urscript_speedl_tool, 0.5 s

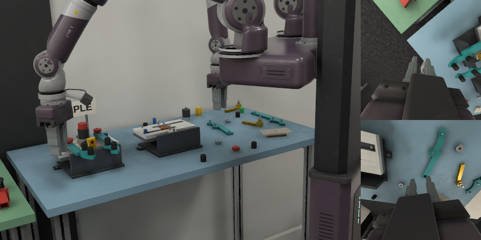R 124 418 1644, -2 100 0, 60 1 80, 28. L -333 386 1137, -1 100 -1, 29 1 96, 21. Base. Camera 527, -1 27 96, 100 5 0

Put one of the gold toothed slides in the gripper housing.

speedl(in_tool([-0.132, 0.234, 0.046, -0.01, -0.01, 0.16]), a=5) # right
rq_move(180) # right
speedl(in_tool([0.000, 0.001, 0.000, 0.00, 0.00, 0.00]), a=5) # left
rq_move(198) # left
set_base([0.000, 0.000, 0.000])
